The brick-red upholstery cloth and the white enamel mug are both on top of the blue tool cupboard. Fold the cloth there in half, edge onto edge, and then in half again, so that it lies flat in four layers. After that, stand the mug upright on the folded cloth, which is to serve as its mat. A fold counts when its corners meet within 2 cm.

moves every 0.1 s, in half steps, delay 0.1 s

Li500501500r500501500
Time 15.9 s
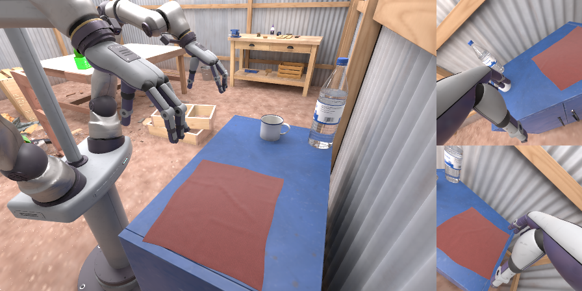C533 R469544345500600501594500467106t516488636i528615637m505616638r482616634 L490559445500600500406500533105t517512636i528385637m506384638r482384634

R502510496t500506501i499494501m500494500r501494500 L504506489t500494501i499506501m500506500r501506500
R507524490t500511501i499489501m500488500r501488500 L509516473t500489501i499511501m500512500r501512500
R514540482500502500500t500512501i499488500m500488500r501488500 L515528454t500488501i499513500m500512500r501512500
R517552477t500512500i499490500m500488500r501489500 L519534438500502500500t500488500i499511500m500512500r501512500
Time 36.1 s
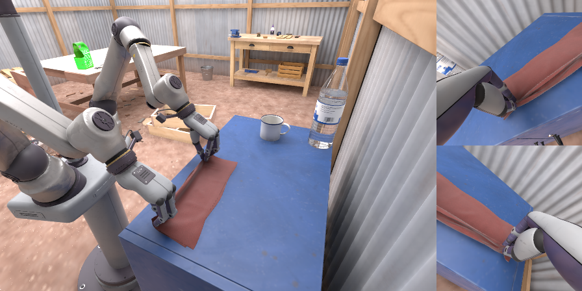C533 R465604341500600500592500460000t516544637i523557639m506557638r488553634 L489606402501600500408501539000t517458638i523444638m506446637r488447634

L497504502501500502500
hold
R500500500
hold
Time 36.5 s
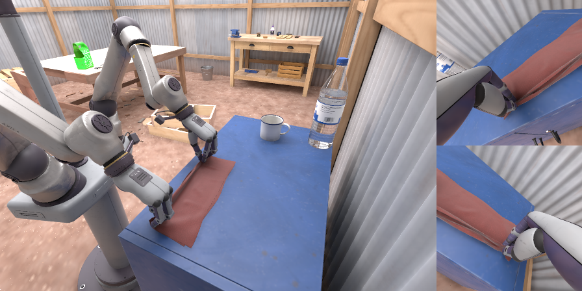C533 R464606342500600500592500460000t516544637i523557639m505557638r488553634 L488608403500600501408500539000t517458638i523444638m505446637r488447634

R502496499 L500498500
R508484497496500498500 L508484497499500498500
R514468495490502493500 L515466494498500497500
R522450493486506488500 L523448490496500495500
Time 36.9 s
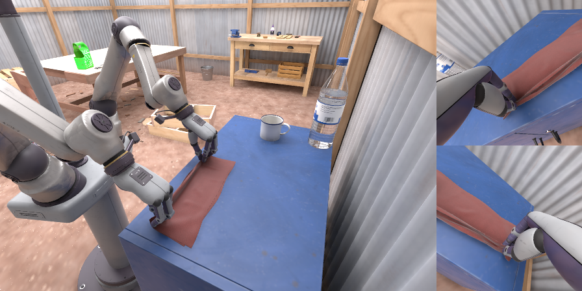C533 R464604341501600499592499460000t516544637i523557639m505557638r488553634 L488606402500600500408500539000t517458638i523444638m505446637r488447634

R530440490484506485500 L529436488498500494500
R536432488482506483500 L536430485497500492500
R541428484480508483500 L541428481497500492500
R547430482479508479500 L550430480496500491500
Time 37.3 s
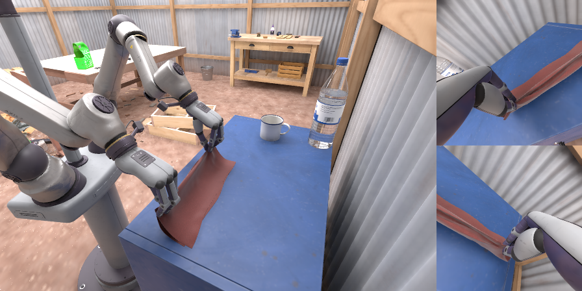C533 R471592339511599487589485457000t516544637i523557639m506557638r488553634 L495593400505600498408505539000t517458638i523444638m506446637r488447634

R553438480479506476500 L553434477497500490500
R557442479479506476500 L557438477496500488500
R560448477479508476500 L561444474496500488500
R565462476480506477500 L568460474496500488500
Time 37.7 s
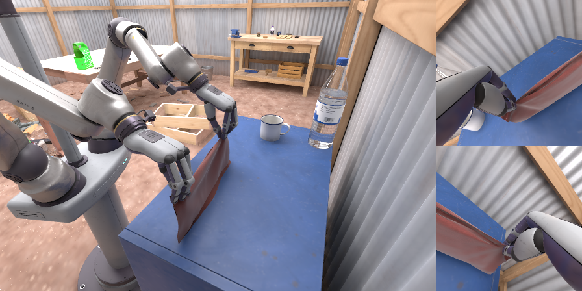C533 R483577334526592471582464457000t516544637i523557639m505557638r488553634 L506579395512599495409513539000t517458638i523444638m506446637r488447634

R571478471483506478500 L573476470494500489500
R568494474486504481500 L569490472496498491500
R557504477488504484500 L559498475497500492500
R546506481490502487500 L547502479498500494500
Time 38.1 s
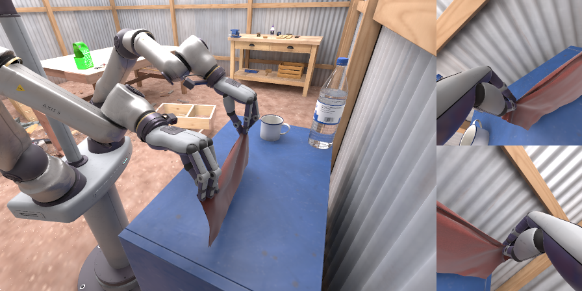C533 R498571328538583459573446459000t516544637i523557639m506557638r488553634 L521573389519598492410520538000t517458638i523444638m506446637r488447634

R535506486493502490500 L536502485498500494500
R517502492 L520500493
hold
R500498500499500498500
